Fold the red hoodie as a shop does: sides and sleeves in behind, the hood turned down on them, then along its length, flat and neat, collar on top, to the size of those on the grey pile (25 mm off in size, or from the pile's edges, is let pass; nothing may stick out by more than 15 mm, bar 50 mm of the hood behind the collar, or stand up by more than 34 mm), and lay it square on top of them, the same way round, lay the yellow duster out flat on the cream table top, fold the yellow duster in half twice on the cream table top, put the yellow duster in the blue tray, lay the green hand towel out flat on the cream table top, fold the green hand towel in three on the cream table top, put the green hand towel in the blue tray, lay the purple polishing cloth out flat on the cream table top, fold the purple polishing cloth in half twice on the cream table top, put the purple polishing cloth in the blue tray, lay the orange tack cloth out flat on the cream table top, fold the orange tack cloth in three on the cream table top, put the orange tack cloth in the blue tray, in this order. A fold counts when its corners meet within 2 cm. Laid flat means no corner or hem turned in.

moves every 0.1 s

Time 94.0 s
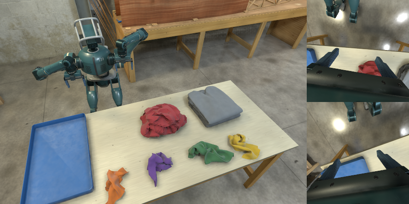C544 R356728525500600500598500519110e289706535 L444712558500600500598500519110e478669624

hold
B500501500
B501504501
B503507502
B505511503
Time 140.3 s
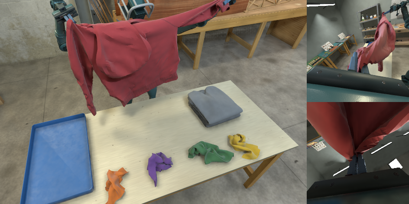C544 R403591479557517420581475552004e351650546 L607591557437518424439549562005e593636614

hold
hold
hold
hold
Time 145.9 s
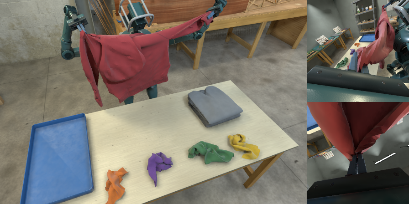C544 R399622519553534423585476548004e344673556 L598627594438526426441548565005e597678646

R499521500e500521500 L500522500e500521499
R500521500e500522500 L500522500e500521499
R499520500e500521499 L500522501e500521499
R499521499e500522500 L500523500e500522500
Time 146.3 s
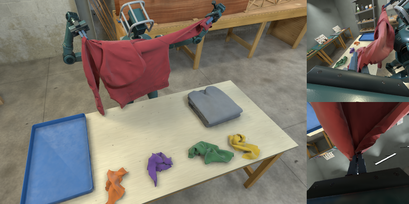C544 R399632519553534423585476548004e344683556 L598637594438526426441548565005e597687646

R499522499e500522500 L500523500e500522500
R499522500e500522500 L500522500e500521499
R500520500e500521499 L500521500e500520498
R500520500e500521499 L500521500e500520499
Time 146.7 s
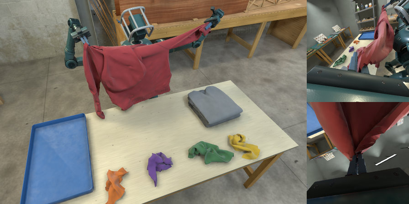C544 R399642519553534423585476548004e344693556 L598646594438526426442548565005e597697645

R499521499e500521500 L500522500e500521500
R499519499e501519499 L500519501e501519497
R499514500e502515496 L500515501e501516493
R499508500 L500509500
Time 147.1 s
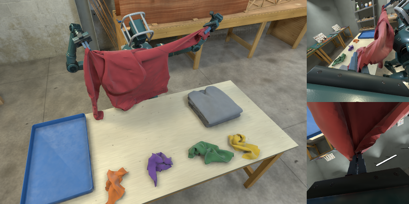C544 R399650519553534423585476548004e345701555 L598654594438526426441548565005e597706644

hold
hold
hold
hold
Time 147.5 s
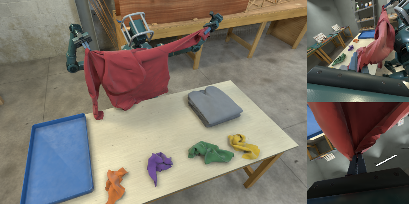C544 R399650519553534423585476548004e345702555 L598654594438526426441548565005e597707644

hold
hold
hold
R500521499503501503500 L501522500502501499500
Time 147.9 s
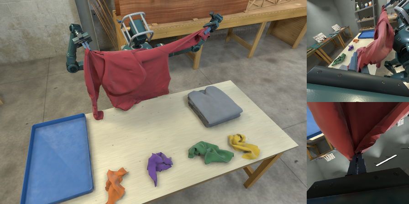C544 R399651519553535423585476547004e345702555 L598655593438526426442548565005e597707644

R500542498506501506500 L501542499504501497500
R499550499507501507500 L501549499504500497500e489521534
R498550499508501506500 L501549498505500497500
R498550497508501506500 L502551497505501496500
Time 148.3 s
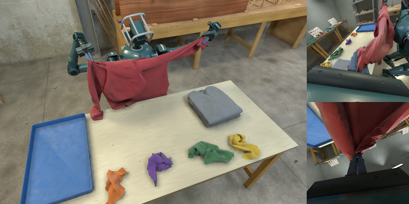C544 R399673518548548427587479544004e341713561 L599677592440534428444547569005e593715658

R500550496508501507500 L502551497505501496500
R501550497508501507500 L501550498505500497500
R501549498507501507500 L500549498505500496500e488510517
R499550498507502507500e498522522 L500549499505501496500
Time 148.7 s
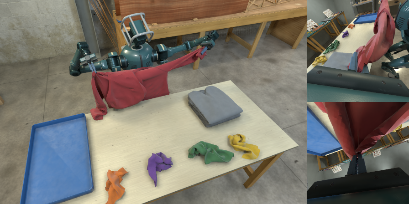C544 R399695517542560432590484541004e339723571 L599698591442542431447546572005e586719669

R499551497508502507500 L501550499505501497500
R499550497508501507500 L502550499505500497500e490506513
R500548496507501507500 L502547497505500496500
R504541485506501505500 L504537485504500495500
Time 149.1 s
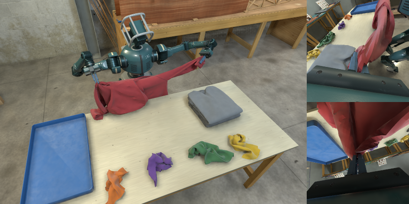C544 R400714515536570438591488539004e339730580 L600717590444549433450544574005e582722675

R508533473504501503500 L506526473503499495500
R509530468504500503500 L508523467502498495500
R509529469504500503500 L509523468502498495500
R509529470503501503500 L509522469502498494500
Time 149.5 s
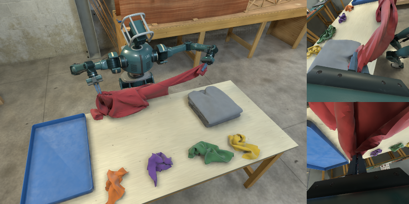C544 R404729501532576444592489537004e338725577 L604729575450556434452545575005e586719669

R509530470503501503500 L509521468501498494500
R509530468503500503500 L509522467501498495500
R509529467503500502500 L509521467502498495500
R509530468504500502500 L510521466502498494500
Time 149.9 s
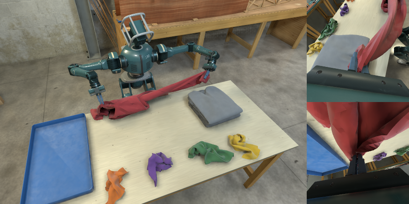C544 R409742487530580448592489537004e340719567 L609738560458562434454548575005e592717661

R509530468504500503500 L510520466501499494500
R511527468503501503500 L507516467499501493500
R512525467503501503500 L505510467496503491500
R511524467504500503500e517487465 L504508468495504490500
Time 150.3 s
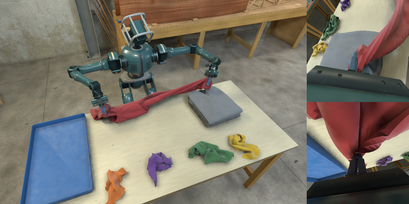C544 R414754473527585454593491536004e345714553 L612744546464565433462555574005e596715650

R511524466503500503500 L504508468495504491500
R510523466503501502500 L504508468495504491500
R510523467503501502500e523494469 L504508468495504491500
R510522466503500503500 L504506468495504491500e504500475
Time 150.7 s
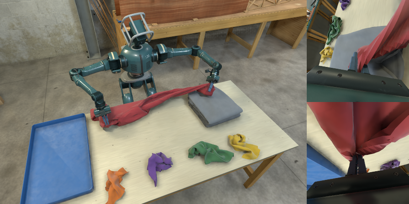C544 R419765459523588459593492536004e354710538 L614748531468565431475564572005e599715639

R510521465503500503500 L504506468495504490500
R511523466503500502500 L504506468495504490500
R509523469502501502500 L504506471496504491500
R505513480 L502502483497502495500
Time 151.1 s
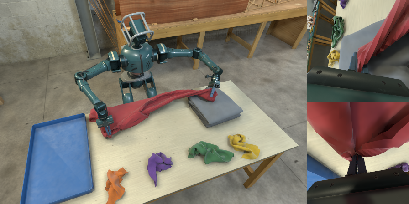C544 R424774445521591464593493535004e368709525 L615750518473565429489571569005e600714627

hold
L500499500
R500499500500500500500
hold
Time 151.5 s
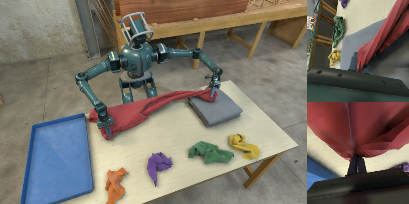C544 R424775444521591464593493535004e369710524 L615750518473564428488572568005e600715626

hold
hold
hold
hold
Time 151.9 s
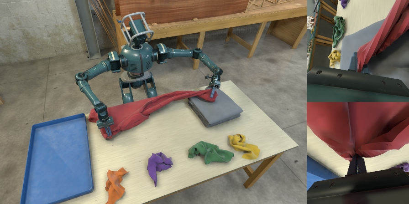C544 R424775444521591464593493535004e369710524 L615750518473564428488572568005e600715626

hold
hold
hold
hold
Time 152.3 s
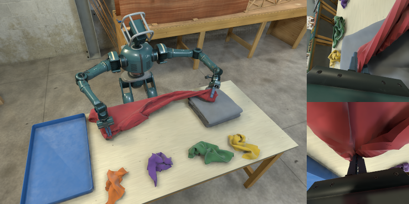C544 R424775444521591464593493535004e369710524 L615750518473564428488572568005e600715626

hold
hold
B504500500
B517500500
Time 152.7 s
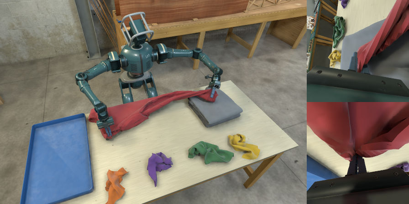C544 R425774444521591464593493535004e370710523 L616750517473564428488572568005e600715626

B533500500
L501502498 B543500500
B544500500
B535500500
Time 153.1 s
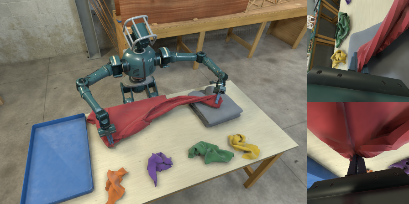C544 R431775426521591464593493535004e375710507 L622751500473564428488572569005e606715610

B519500500
hold
hold
hold
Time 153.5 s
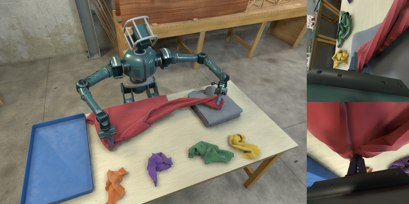C544 R431774424521591464593493535004e377710503 L623750497473564428488572568005e608715605

hold
hold
hold
R500498500
hold
